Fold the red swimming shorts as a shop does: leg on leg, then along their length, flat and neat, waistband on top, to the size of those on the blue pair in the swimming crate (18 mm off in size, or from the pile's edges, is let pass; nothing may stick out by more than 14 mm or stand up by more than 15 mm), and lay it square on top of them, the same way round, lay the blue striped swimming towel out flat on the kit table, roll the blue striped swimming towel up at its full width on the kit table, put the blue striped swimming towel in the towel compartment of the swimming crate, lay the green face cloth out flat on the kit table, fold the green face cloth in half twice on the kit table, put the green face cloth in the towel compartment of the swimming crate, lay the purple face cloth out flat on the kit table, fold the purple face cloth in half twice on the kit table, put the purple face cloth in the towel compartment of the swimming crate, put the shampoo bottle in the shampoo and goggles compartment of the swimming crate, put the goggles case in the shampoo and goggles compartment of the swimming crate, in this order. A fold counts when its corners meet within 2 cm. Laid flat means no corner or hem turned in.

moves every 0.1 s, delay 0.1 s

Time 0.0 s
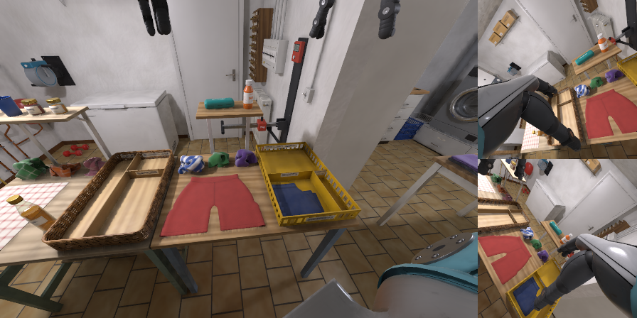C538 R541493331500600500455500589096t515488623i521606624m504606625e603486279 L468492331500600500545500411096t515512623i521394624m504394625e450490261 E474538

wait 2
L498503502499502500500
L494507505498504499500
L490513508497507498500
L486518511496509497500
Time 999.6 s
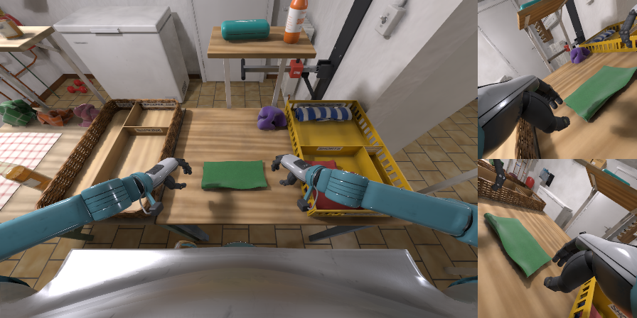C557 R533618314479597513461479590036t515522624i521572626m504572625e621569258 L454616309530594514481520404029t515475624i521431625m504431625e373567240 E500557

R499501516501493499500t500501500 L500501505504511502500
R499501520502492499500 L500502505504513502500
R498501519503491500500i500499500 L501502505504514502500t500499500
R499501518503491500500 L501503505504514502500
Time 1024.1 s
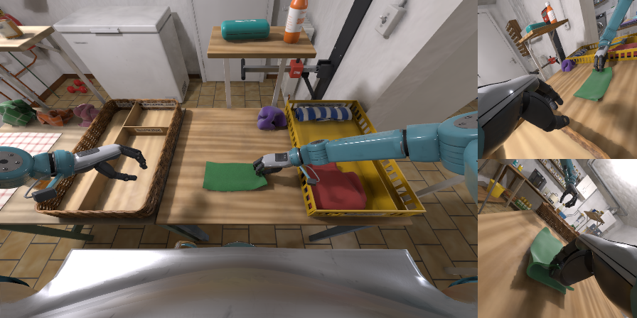C557 R520633324464593503407464509003t514539623i521557625m504557625e602548294 L423600307540592498450520415025t515473625i521433626m504433626e363530231 E500557

R499500500500500498500t500496500i500503500m500503500
R502500499t500495500i500506500m500506500
R505500499500500498500t500500499i500501500m500501500
R510501499499500498500t500496500i500504500m500504500
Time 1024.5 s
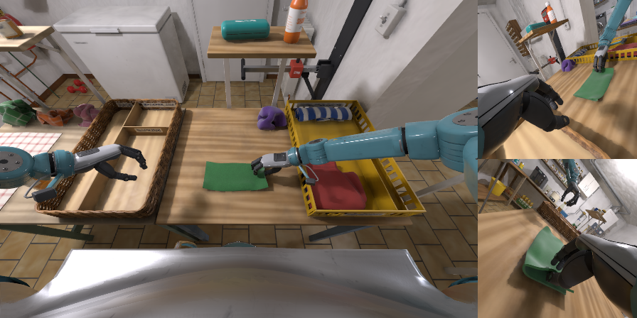C557 R520634324466594504406466509018t515530625i521563625m504564625e601547295 L423600307540592498450520415025t515473625i521433626m504433626e363530231 E500557

R512500499499500498500t500498500i500501500m500501500
R513496500500499499500t500497500i500502500m500502500
R512492500500498500500i500502500m500502500
R512488500500497501500
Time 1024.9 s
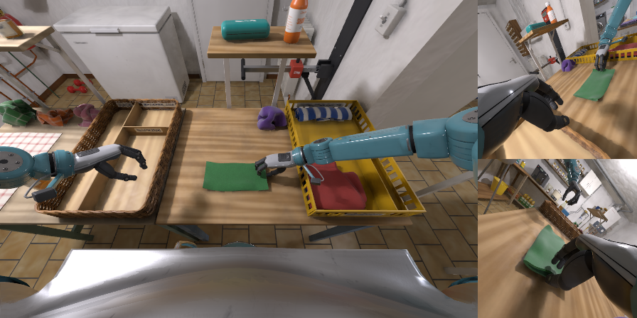C557 R524633324469595503406469509024t515527624i521566625m504566625e603545294 L423600307540592498450520415025t515473625i521433626m504433626e363530231 E500557

R512486500500497502500t500499500
R510487501500497502500
R507490501500497501500
R503494500
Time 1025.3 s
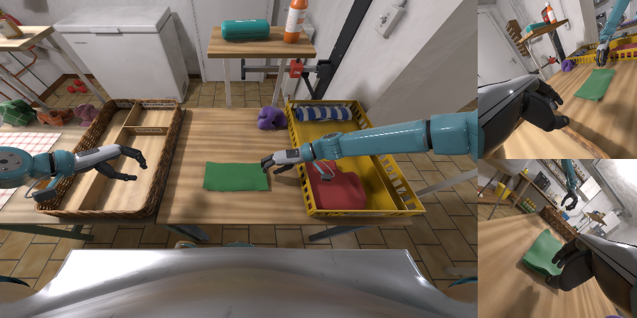C557 R529628324466594502406466505027t515526624i521568625m504568625e606540293 L423600307540592498450520415025t515473625i521433626m504433626e363530231 E500557

R501498499500499500500
R500500500
hold
hold
hold
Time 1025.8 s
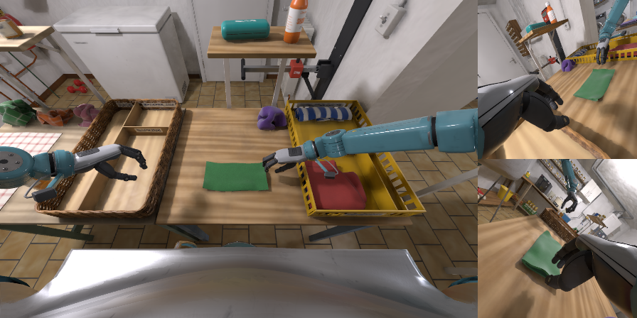C557 R530626324466594501406466503027t515526624i521568625m504568625e607539293 L423600307540592498450520415025t515473625i521433626m504433626e363530231 E500557

R502498501498499500500e500500500 L512500500501499501500
R504496503497499500500e500498500 L524501500501498501500
R506495504497499499500e499496501 L531500500501497500500
R505495504497499499500 L530500500501497500500t500501500i500499500m500499500
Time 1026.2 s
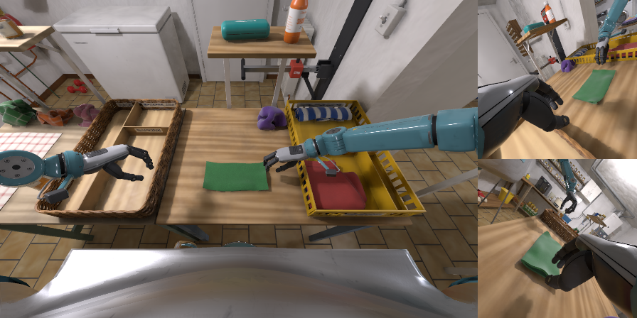C557 R531625325466594498406466503027t515526624i521568625m504568625e607539293 L429601307539592500452520415025t515473625i521433626m504433626e363530233 E500557

R505495503496499499500 L529500499502498500500
R505495503496499499500 L528501500502498501500
R506495504497499499500 L529502500501498501500
R507494504496499499500e499496501 L534503500502497501500
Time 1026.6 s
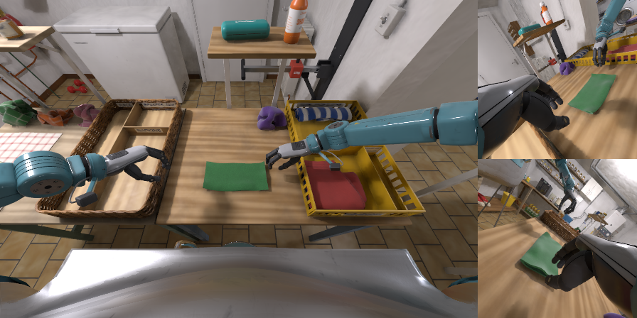C557 R534623326468594493405468504027t515526624i521568625m504568625e605536294 L443601308538593503454522414027t515474625i521432626m504432626e364536240 E500557

R508493505495499499500e499497501 L540504500502496501500t501501500
R508493505494498498500e498498502 L543503501503495501500i500499500m500499500
R508493505494498498500 L543504501503495501500
R506494505494498499500 L542505500503496501500t500501500
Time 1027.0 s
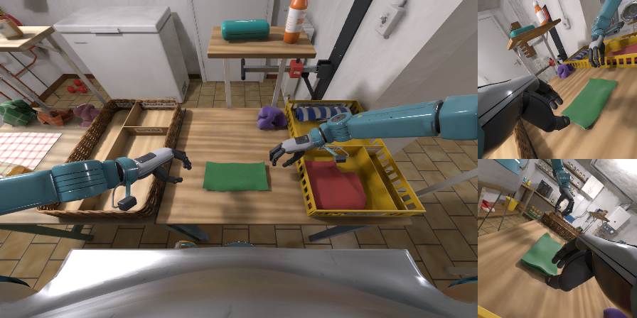C557 R537620327470594485405470504027t515526624i521568625m504568625e605535295 L458602308536593508459523412028t515475625i521431626m504431626e366544249 E500557

R505495504494498499500e494499504 L541506500503496501500
R504497503494498498500e495502503 L540507500503496501500t500501500i500499500m500499500
R503497502494498498500e495503503 L539508500503496501500
L537509500502496501500t500501500
